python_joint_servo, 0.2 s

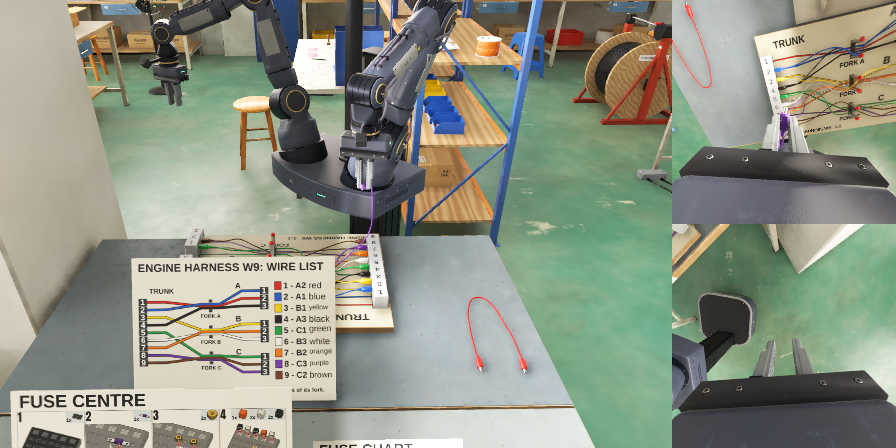R joints 16 2 -26 94 -15 71 -54, 303 -504 331, 0 0 -100, 26 -97 0, 23. L joints 18 -8 5 116 -21 69 22, 305 338 320, 0 0 -100, 48 -88 0, 12. Torso joints 588. Base. Camera 1146 1046 878, -62 -59 -52, -69 72 0
right.servo_j([0.284, 0.032, -0.447, 1.642, -0.253, 1.241, -0.940])
right.gripper.move(0.023)
left.servo_j([0.321, -0.137, 0.079, 2.018, -0.359, 1.196, 0.376])
left.gripper.move(0.012)
torso.move(0.588)
base.move(0.000, 0.000, 0.000)

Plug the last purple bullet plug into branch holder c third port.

left.servo_j([0.215, -0.081, 0.198, 2.011, -0.361, 1.222, 0.414])
left.gripper.move(0.000)
